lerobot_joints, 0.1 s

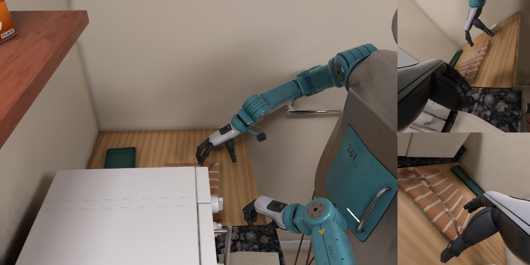R joints -15 56 -6 129 24 -58 40, 376 -331 975, 9 1 -100, 100 2 9, 96, tips 17 -12 123, 22 105 124, 4 107 125. L joints 64 28 -104 128 6 -60 71, 316 -39 1000, 16 -19 -97, -63 73 -25, 18, tips 15 -31 125, 21 -63 126, 4 -63 125. Torso joints 441. Base. Camera 542 472 1704, -10 -79 -60, -99 13 0
{"right_j1.pos": -14.8, "right_j2.pos": 55.6, "right_j3.pos": -5.9, "right_j4.pos": 128.6, "right_j5.pos": 23.7, "right_j6.pos": -57.8, "right_j7.pos": 39.7, "right_grip.pos": 100, "right_thumb_x.pos": 17.3, "right_thumb_y.pos": -11.7, "right_thumb_z.pos": 123.2, "right_index_x.pos": 21.5, "right_index_y.pos": 105.5, "right_index_z.pos": 124.3, "right_middle_x.pos": 4.3, "right_middle_y.pos": 106.6, "right_middle_z.pos": 125.3, "left_j1.pos": 64.4, "left_j2.pos": 28.1, "left_j3.pos": -104.3, "left_j4.pos": 128.0, "left_j5.pos": 5.5, "left_j6.pos": -60.0, "left_j7.pos": 71.0, "left_grip.pos": 19, "left_thumb_x.pos": 15.3, "left_thumb_y.pos": -30.6, "left_thumb_z.pos": 124.6, "left_index_x.pos": 20.9, "left_index_y.pos": -63.4, "left_index_z.pos": 125.8, "left_middle_x.pos": 4.1, "left_middle_y.pos": -63.3, "left_middle_z.pos": 125.1, "t1.pos": 441.2, "forward.pos": 0.0, "left.pos": 0.0, "turn_left.pos": 0.0}

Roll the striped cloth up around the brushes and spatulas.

{"right_j1.pos": -13.1, "right_j2.pos": 54.8, "right_j3.pos": -7.2, "right_j4.pos": 128.5, "right_j5.pos": 23.3, "right_j6.pos": -59.2, "right_j7.pos": 39.8, "right_grip.pos": 86, "right_thumb_x.pos": 15.4, "right_thumb_y.pos": 1.5, "right_thumb_z.pos": 124.4, "right_index_x.pos": 21.5, "right_index_y.pos": 95.8, "right_index_z.pos": 125.4, "right_middle_x.pos": 4.3, "right_middle_y.pos": 96.0, "right_middle_z.pos": 125.3, "left_j1.pos": 64.4, "left_j2.pos": 28.1, "left_j3.pos": -104.3, "left_j4.pos": 127.9, "left_j5.pos": 5.5, "left_j6.pos": -60.0, "left_j7.pos": 71.0, "left_grip.pos": 19, "left_thumb_x.pos": 15.2, "left_thumb_y.pos": -30.7, "left_thumb_z.pos": 124.6, "left_index_x.pos": 21.0, "left_index_y.pos": -63.3, "left_index_z.pos": 125.8, "left_middle_x.pos": 4.0, "left_middle_y.pos": -63.7, "left_middle_z.pos": 125.4, "t1.pos": 441.2, "forward.pos": 0.0, "left.pos": 0.1, "turn_left.pos": 0.0}
